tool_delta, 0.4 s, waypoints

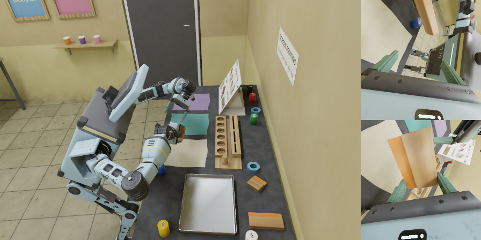R -75 911 1148, 36 62 69, 28 -78 55, 75. L -115 893 1308, -50 57 -65, -71 -70 -7, 110. Base. Camera 1112, -5 58 81, 100 9 0

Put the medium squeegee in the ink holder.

R500501499500500500490 L575512506523500450500
